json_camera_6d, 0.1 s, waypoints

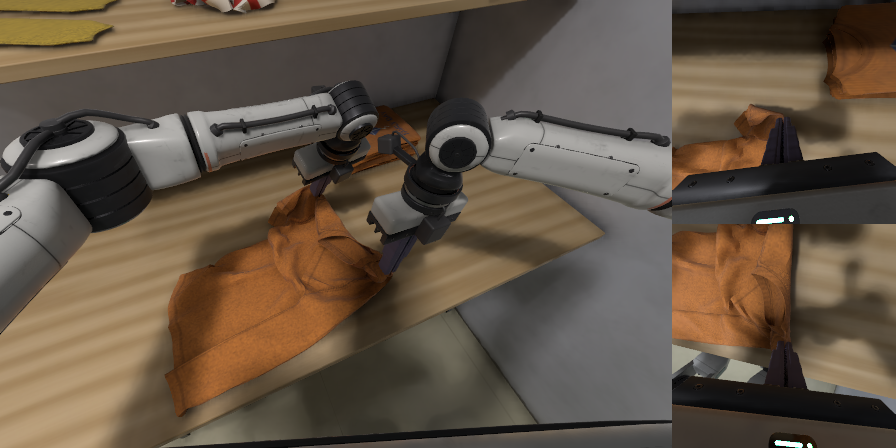R 92 71 501, -14 64 76, 89 -25 38, 2. L -41 -78 631, -24 29 93, 83 -43 35, 2. Base. Head -3 52. Camera 1293, 0 -62 -78
{"right": {"position": [0.092, 0.071, 0.501], "rotation": [-0.434, -0.728, 0.531, 0.890, -0.255, 0.378], "gripper": 0.002}, "left": {"position": [-0.041, -0.078, 0.631], "rotation": [-0.503, -0.853, 0.137, 0.831, -0.434, 0.349], "gripper": 0.002}, "base": [0.000, 0.000, 0.000], "head": [-0.052, 0.901]}

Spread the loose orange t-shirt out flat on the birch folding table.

{"right": {"position": [0.112, 0.076, 0.516], "rotation": [-0.433, -0.730, 0.529, 0.886, -0.237, 0.399], "gripper": 0.000}, "left": {"position": [-0.026, -0.076, 0.641], "rotation": [-0.475, -0.872, 0.117, 0.849, -0.419, 0.322], "gripper": 0.000}, "base": [0.000, 0.000, 0.000], "head": [-0.045, 0.903]}
